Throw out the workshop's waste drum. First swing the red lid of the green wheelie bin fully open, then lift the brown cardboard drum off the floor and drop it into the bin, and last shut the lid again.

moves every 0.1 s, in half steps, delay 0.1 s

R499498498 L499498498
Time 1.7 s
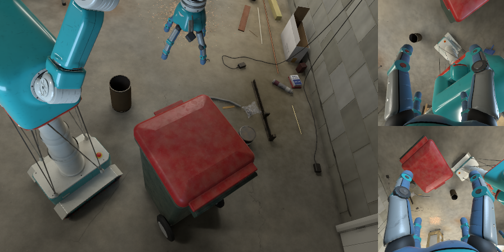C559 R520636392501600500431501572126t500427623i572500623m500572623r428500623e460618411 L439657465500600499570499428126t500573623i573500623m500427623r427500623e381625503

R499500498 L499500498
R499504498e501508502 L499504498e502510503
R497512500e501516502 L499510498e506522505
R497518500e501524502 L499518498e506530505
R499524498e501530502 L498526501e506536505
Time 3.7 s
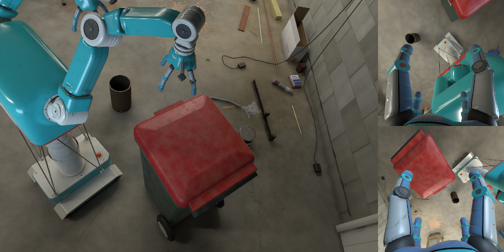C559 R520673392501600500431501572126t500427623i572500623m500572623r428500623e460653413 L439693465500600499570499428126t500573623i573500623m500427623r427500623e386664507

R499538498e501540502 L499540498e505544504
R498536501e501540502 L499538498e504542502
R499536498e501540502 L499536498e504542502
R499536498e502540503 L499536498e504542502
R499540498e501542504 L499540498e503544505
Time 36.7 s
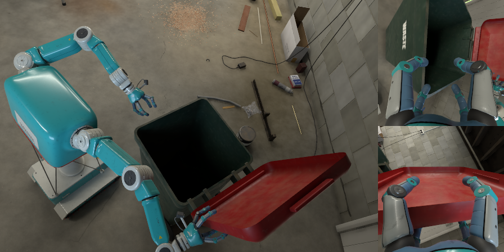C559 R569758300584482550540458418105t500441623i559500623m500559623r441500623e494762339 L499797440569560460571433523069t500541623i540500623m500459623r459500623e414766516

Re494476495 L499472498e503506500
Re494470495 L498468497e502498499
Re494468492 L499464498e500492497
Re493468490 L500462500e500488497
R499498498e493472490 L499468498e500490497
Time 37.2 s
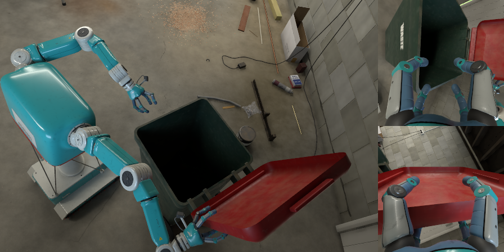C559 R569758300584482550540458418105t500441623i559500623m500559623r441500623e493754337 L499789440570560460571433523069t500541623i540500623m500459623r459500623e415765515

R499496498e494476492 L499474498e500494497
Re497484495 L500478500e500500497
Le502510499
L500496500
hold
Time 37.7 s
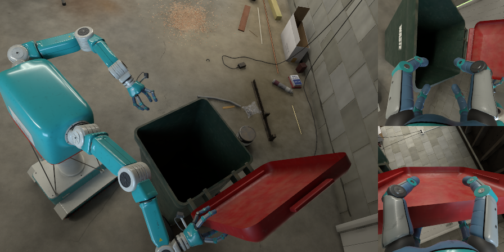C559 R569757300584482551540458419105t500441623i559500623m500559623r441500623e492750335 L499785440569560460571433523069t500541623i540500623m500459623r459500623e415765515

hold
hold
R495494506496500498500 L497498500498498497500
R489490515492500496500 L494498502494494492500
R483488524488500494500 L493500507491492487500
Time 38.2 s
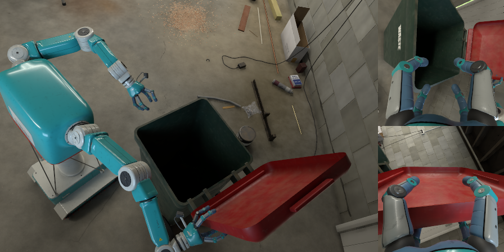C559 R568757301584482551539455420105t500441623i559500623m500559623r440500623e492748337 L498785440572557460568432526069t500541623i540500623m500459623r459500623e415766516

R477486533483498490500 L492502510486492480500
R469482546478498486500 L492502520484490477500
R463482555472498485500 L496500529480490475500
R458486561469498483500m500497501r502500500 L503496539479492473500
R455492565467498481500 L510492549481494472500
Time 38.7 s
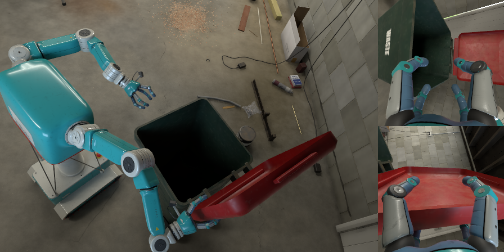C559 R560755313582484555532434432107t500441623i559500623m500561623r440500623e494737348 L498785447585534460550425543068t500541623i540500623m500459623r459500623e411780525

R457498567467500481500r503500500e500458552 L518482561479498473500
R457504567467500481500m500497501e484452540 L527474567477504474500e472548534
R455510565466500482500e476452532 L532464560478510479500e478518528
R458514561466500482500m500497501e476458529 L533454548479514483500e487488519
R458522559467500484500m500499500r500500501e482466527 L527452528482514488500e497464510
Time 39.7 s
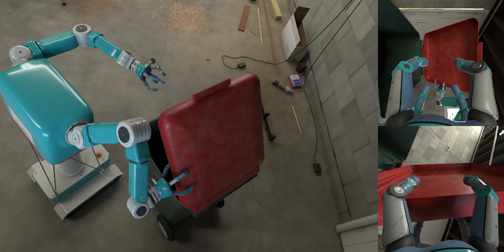C559 R538766346580492560503402483105t500441623i561500623m500559623r441500623e488720365 L509769463583498444539430560068t500541623i540500623m500459623r459500623e405779533

R469550546467502481500i497500501e510506508
R473554541467502481500e515512504 L499496498
R475556537469504483500i496500501e518518497
R479554532470504485500e516520491
R483550524474504487500t500501501i495500501e508516480
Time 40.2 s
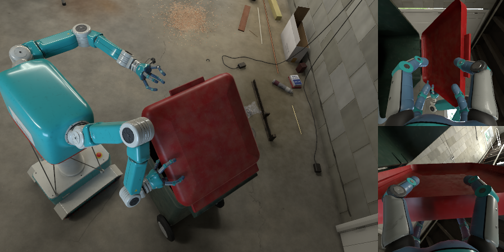C559 R530782360580496559484403516105t500440623i561500623m500559623r441500623e492723366 L509769463583498444539430560068t500541623i540500623m500459623r459500623e406778533

R487544519478502489500e500514468 L499498498
R490536514483502490500i495500501e502514472
R492528510487502492500
R496520505489502495500
R500512503493502497500i495500502
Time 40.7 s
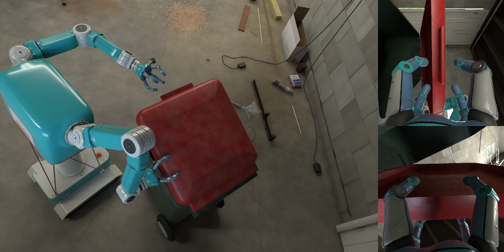C559 R527793364581498559475408531105t500441624i560500623m500559623r441500623e493727359 L509769463583498444539430560068t500541623i540500623m500459623r459500623e406778533

R500504500t500501500
Ri494500502
hold
hold
hold
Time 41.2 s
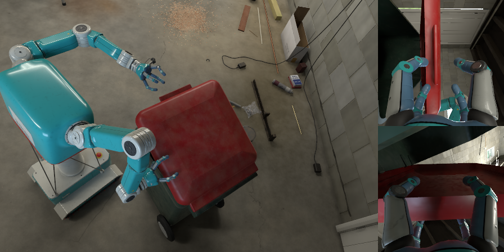C559 R527794364581498558474409533105t500441623i560500623m500559623r441500623e493728359 L509769463583498444539430560068t500541623i540500623m500459623r459500623e406778533

hold
Ri494500501
hold
Rt500500499i493500501 L497498500
Ri494500501
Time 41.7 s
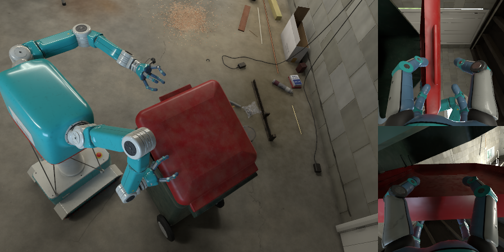C559 R527794364581498558474409533105t500441623i559500623m500559623r441500623e493728359 L509769463583498444539430560068t500541623i540500623m500459623r459500623e406778533

hold
L501498494
L514498475
L529500458
L533506450
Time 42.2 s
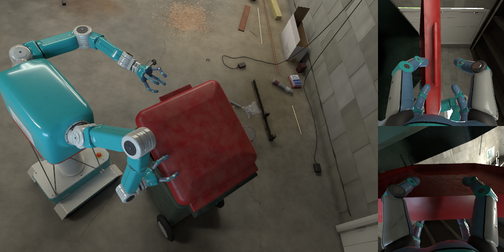C559 R527794364581498558474409533105t500441623i558500623m500559623r441500623e493728359 L512769458583498444539430560068t500541623i540500623m500459623r459500623e409779529

Ri495500501 L530510452
L524506461
R502494496500500500500i496500501 L518496473
R501498494t500500501 L510488486
R500502493497502500500 L504484492
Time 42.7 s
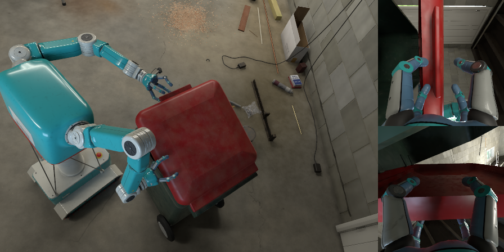C559 R526794364581498559474410534105t500441622i558500623m500559623r441500623e493728359 L518771450583498444539430560068t500541623i540500623m500459623r459500623e414779520

R500506493497502500500t500500501i496500502 L501486494
R494506492497500500500 L499488496
R481504484497500500500i499500501
R466500475i503500499 Lm500502500
R452500466e490510465 L498494497
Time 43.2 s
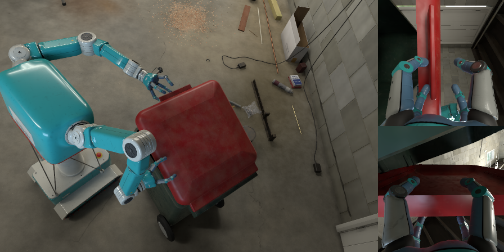C559 R523796361581499558473411536105t500441624i556500625m500559623r441500623e494730356 L519769450583499444539430559070t500541623i540500623m500458623r459500623e415777518

R443498457e476502451 L498498497
R448486461494500509500i502500499e479486483 L494508499m500503500
R459474470487500519500e491470529 L494522502
R466460472483500524500e494462551 L492542510
R465454468481500525500e493462556 L491560511
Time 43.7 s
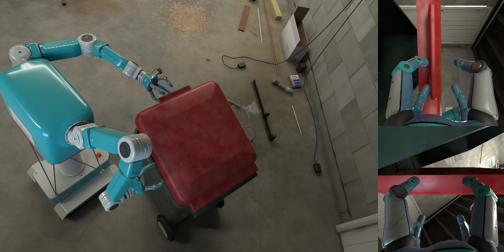C559 R510791352581514557484412544105t500441624i559500623m500559623r441500623e490725357 L518775451583499444539430559068t500541623i540500623m500459623r459500623e414783520

R468454469484500523500e493468549 L489574512
R476458473488500518500e492476537 L491584511m500502501
R486468480491498511500e493484525 L493584507
R491480487495498506500e496490515 L495576503m500503501
R494490492498500504500 L497564500
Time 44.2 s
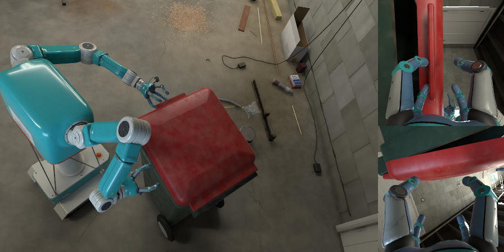C559 R504783346577532555497416554105t500441624i559500623m500559623r441500623e488719366 L516798454583498444539430559069t500541623i540500623m500459623r459500623e410801521

L499552498
L500536497499500498500
L500526497
L502520496
L501514494m500503500
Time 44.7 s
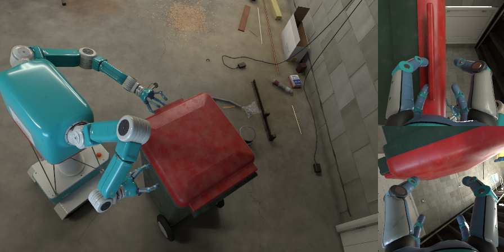C559 R504782345577533555498416554105t500441624i559500623m500559623r441500623e488719367 L515809455582498443539430559069t500541623i540500623m500459623r459500623e408807520

L501510494
L501508494
L502508496m500503500
L502508496
L498508501
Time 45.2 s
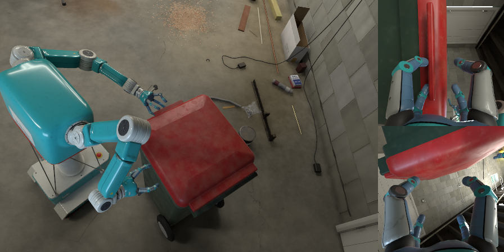C559 R504782345577533555498416554105t500441624i559500623m500559623r441500623e488719367 L515813454582498443539430559068t500541623i540500623m500460623r459500623e408809519

L495510506
L488506518m500499500
R499496498 L479500529m500498500
L468496545
L457492557
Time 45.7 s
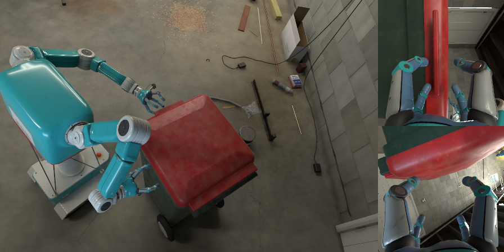C559 R504782345577533555498416554105t500441624i559500623m500559623r441500623e488719366 L512815459583498444539430560067t500541623i540500623m500461623r459500623e405812522

L446486559m500499500
L443480555
L449478543
L457478530
L469482519
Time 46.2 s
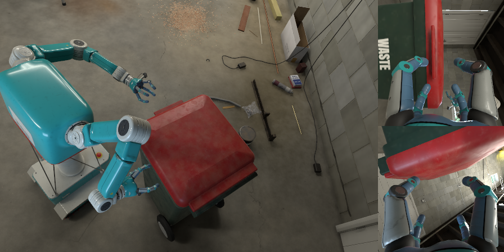C559 R504782345577533555498416554105t500441624i559500623m500559623r441500623e488719367 L498811473583498444539430560068t500541623i540500623m500460623r459500623e392812538

L481486511
L491490504
hold
hold
hold
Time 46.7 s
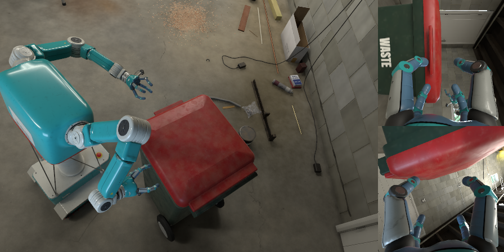C559 R504782345577533555498416554105t500441624i559500623m500559623r441500623e488719367 L495809476583498444539430560068t500541623i540500623m500460623r459500623e388811542

hold
hold
hold
hold
hold
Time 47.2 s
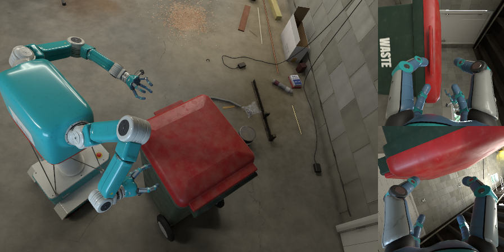C559 R504782345577533555498416554105t500441624i559500623m500559623r441500623e488719367 L495809476583498444539430560068t500541623i540500623m500460623r459500623e388811542

done
